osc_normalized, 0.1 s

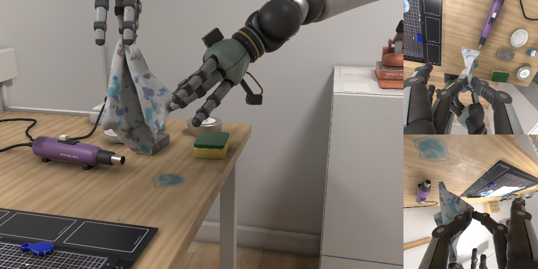R 346 276 165, 10 83 -54, -97 19 12, 0, tips 0 -8 147, 23 84 143, 0 9 147, -23 77 145. L 426 321 278, -1 0 -100, 78 -63 -1, 0, tips 0 9 145, 23 -77 145, 0 -6 148, -23 -78 145. Camera -371 639 366, 82 -48 -31, -50 -86 -1

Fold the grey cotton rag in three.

[-0.001, -0.022, 0.013, -0.040, 0.016, -0.024, 1.00, 0.000, 0.000, 0.000, 0.000, 0.000, 0.000, 0.000, 0.000, 0.000, 0.000, 0.000, 0.000, 0.013, -0.002, -0.006, -0.001, 0.001, -0.012, 1.00, 0.000, 0.000, 0.000, 0.000, 0.000, 0.000, 0.000, 0.000, 0.000, 0.000, 0.000, 0.000]
